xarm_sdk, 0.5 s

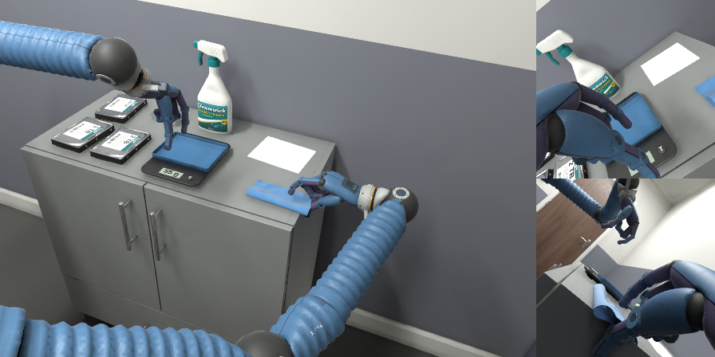R 780 -541 804, 3 75 -66, 2 66 75, 35, tips 15 6 144, 15 77 142, 6 35 80, -9 32 71. L 700 -245 961, 0 -20 -98, -100 0 0, 37, tips 16 -4 144, 15 -78 142, 6 -34 80, -9 -31 70. Camera -50 -733 1502, 76 26 -60, 36 -93 5
right.set_servo_cartesian([780.1, -540.5, 803.6, 131.4, -0.1, 177.9])
right.set_gripper_position(254)
right.move_thumb(15.3, 6.2, 143.6)
right.move_index(15.4, 77.1, 142.4)
right.move_middle(6.0, 34.7, 79.9)
right.move_ring(-8.6, 31.5, 70.7)
left.set_servo_cartesian([699.8, -244.9, 961.1, -179.7, -11.6, -90.0])
left.set_gripper_position(270)
left.move_thumb(15.6, -4.1, 143.7)
left.move_index(14.8, -77.6, 141.7)
left.move_middle(6.2, -34.4, 79.6)
left.move_ring(-8.7, -31.2, 70.1)

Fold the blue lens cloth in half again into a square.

right.set_servo_cartesian([780.4, -543.9, 832.8, 131.3, 0.0, 178.0])
right.set_gripper_position(269)
right.move_thumb(15.3, 4.1, 143.6)
right.move_index(15.4, 77.6, 142.6)
right.move_middle(6.2, 34.7, 80.2)
right.move_ring(-8.7, 31.8, 70.4)
left.set_servo_cartesian([699.8, -245.0, 960.9, -179.7, -11.6, -90.0])
left.set_gripper_position(268)
left.move_thumb(15.0, -4.2, 143.7)
left.move_middle(6.3, -34.2, 80.3)
left.move_ring(-8.7, -31.1, 70.1)
